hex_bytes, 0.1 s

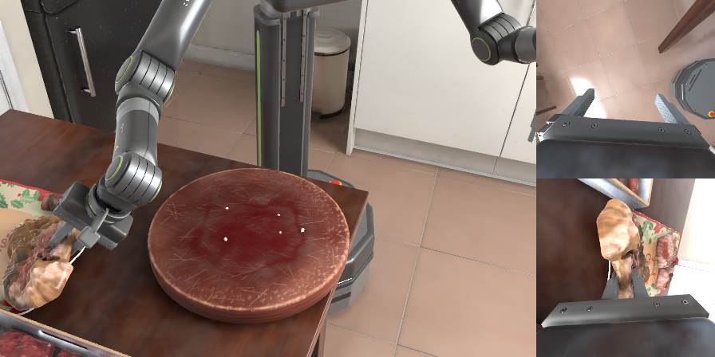R -346 687 671, -69 72 6, -72 -69 6, 21. L 572 644 889, -15 95 -27, -70 10 71, 110. Camera 754, 0 63 78, 100 0 0

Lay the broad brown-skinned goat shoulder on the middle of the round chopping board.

8008707B6800800800FFA7FF800800800800800000
